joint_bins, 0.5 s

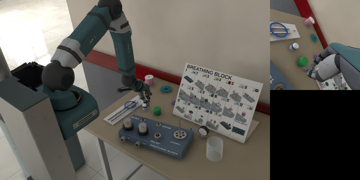R joints -1 56 123 -38 -22, 525 9 136, 8 -23 -97, 95 32 0, 5, tips 15 32 124, 16 58 125, 7 45 65. Torso joints 871. Base. Camera -354 -816 996, 58 61 -54, 66 -74 -12

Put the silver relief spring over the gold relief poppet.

162 120 155 109 127 0 128 128 128 128 128 128 128 128 128 128 128 128 128
